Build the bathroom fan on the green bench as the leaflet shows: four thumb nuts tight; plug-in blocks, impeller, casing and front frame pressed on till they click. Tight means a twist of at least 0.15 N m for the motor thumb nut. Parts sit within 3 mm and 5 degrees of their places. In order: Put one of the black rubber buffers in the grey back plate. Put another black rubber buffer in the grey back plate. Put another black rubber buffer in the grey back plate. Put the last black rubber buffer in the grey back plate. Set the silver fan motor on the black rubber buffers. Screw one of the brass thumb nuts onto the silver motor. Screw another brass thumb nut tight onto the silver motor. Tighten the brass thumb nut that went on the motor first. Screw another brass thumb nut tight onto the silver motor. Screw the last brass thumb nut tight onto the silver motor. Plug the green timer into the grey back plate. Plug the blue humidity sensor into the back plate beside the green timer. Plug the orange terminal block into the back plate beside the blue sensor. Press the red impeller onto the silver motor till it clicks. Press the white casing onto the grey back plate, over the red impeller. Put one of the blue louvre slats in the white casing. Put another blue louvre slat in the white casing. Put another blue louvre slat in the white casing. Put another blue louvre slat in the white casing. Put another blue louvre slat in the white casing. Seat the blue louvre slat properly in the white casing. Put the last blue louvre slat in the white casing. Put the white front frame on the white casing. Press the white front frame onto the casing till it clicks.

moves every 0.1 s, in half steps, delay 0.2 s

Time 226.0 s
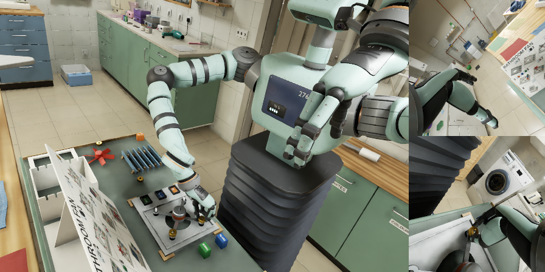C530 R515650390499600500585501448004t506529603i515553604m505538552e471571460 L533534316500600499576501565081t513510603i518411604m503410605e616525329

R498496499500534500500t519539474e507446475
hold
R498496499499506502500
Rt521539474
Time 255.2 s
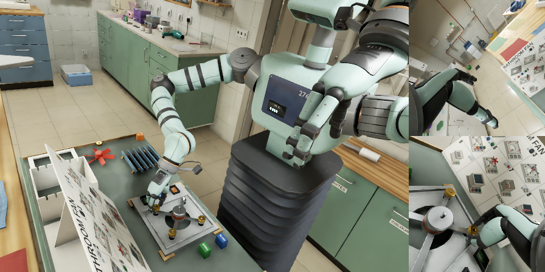C530 R480650397499600501449500414012t514524604i513558606m506538553e470588484 L533534316500600499576501565081t513510603i518411604m503410605e616525329

R499494502499408497500
R494492499498428499500e493452466
R495494498500434500500e503516488
R500496500501420498500i499498500
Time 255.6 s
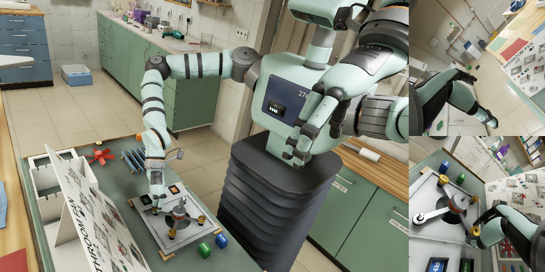C530 R480650397499600501521501402013t514522604i514558605m506538553e466571483 L533534316500600499576501565081t513510603i518411604m503410605e616525329

R503496503499400497500i499499500m500500501
R504494502499392497500
R502496501501392498500
R503498499502392501500t500499500m500499502
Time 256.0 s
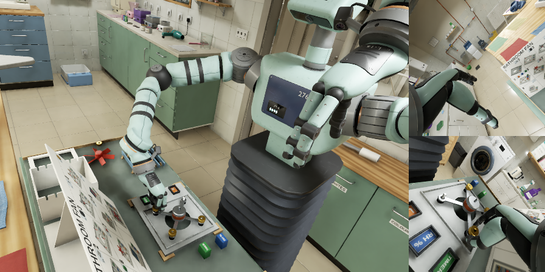C530 R480649397499600500576501435013t514522604i513558605m506538553e467578479 L533534316500600499576501565081t513510603i518411604m503410605e616525329

R503496499502392501500m500499503
R502496501502406501500i500501500m500499504e538494408
R501496503501426503500t500499500m500500504
R501496503503454503500t499499500m500500504
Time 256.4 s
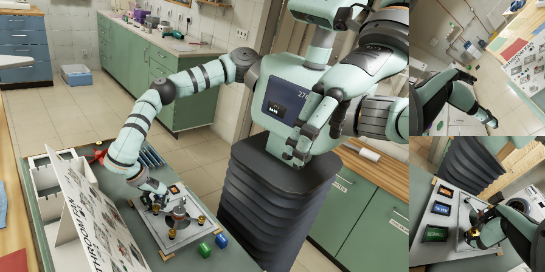C530 R480649396501600499600499509013t513521604i513557605m506537556e474583460 L533534316500600499576501565081t513510603i518411604m503410605e616525329

Rm499500504
Ri499500500
hold
Rm500500501
